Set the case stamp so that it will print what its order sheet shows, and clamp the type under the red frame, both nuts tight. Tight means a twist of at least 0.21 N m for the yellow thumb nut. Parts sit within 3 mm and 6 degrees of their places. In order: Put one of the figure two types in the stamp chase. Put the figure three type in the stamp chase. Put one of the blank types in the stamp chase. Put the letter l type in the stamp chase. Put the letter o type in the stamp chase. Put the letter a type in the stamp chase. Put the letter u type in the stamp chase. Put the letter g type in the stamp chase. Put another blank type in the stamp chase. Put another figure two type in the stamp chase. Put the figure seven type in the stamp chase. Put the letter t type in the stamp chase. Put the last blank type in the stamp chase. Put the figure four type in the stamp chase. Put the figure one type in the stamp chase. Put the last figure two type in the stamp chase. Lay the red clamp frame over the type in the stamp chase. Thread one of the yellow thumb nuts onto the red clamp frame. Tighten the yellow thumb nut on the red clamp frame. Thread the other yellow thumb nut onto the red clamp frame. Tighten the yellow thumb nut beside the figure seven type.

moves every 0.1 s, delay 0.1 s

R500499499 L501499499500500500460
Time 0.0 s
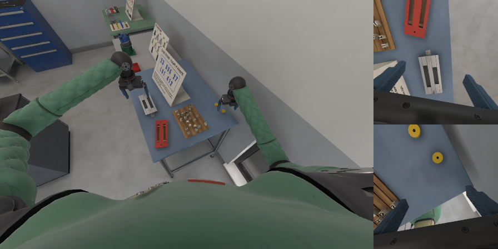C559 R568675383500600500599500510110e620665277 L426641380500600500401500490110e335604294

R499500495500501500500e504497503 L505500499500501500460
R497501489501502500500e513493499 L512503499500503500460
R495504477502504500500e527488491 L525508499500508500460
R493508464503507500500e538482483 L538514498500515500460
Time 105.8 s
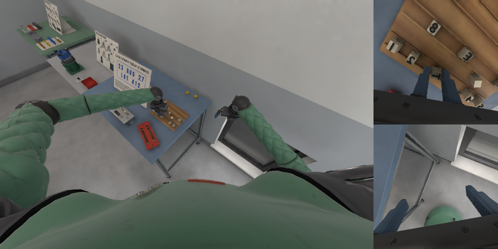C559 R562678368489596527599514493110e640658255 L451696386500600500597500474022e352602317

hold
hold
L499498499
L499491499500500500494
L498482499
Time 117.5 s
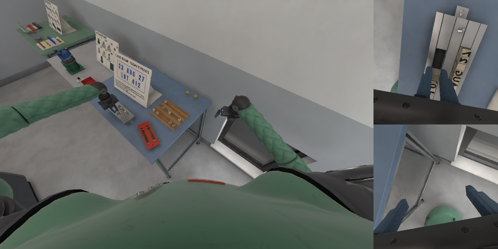C559 R562678368489596527599513493110e641658255 L366690391500600500565500576015e321588282

L503498500
hold
hold
hold
L502501498
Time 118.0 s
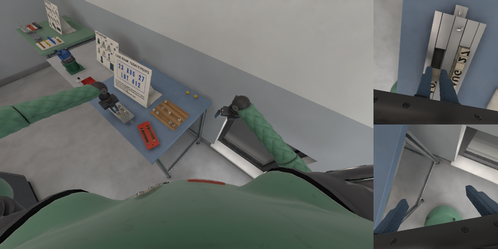C559 R562678368489596527599513493110e641658255 L366690391500600500565500576015e321588282

L503504498
L503506498
L502506498
L502506498
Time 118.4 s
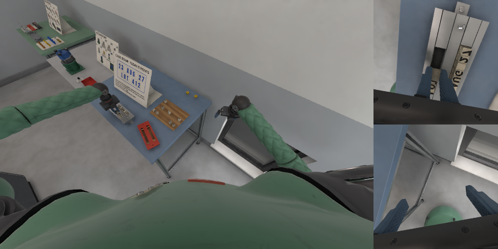C559 R562678368489596527599513493110e641658255 L367692391500600500565500576015e322589282

L502505499
L502504500
L502503500
hold
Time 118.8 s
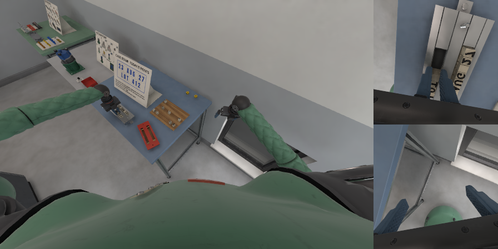C559 R562678368489596527599513493110e641658255 L367695391500600500565501576015e322590283

hold
L502499499501500499515
L502499499501500499507
L502499499500500500500
hold
